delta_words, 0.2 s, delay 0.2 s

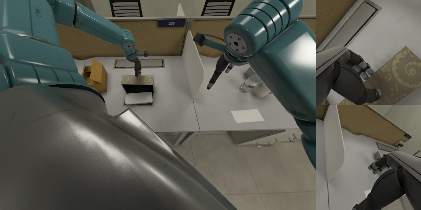R 217 275 281, 0 100 0, 69 0 73, 96, tips 15 -12 123, 21 106 124, 4 106 125. L -125 482 501, -2 91 -42, -2 -42 -91, 33, tips 15 -23 124, 21 -71 125, 4 -71 125. Camera 609, 0 86 51, 100 0 0

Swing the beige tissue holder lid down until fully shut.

R right 0 L up 2 near 6 tipaway 3 close 1t500499500i500501500m500501499
